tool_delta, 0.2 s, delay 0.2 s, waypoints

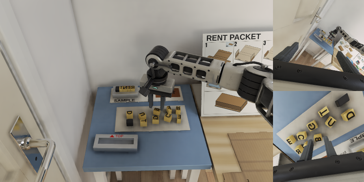R 52 600 600, 0 100 0, -94 0 34, 31. L -99 340 -102, -13 29 95, 90 -37 23, 110. Camera 648, -3 66 75, 100 4 0

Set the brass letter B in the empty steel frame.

R501499515 L500500500
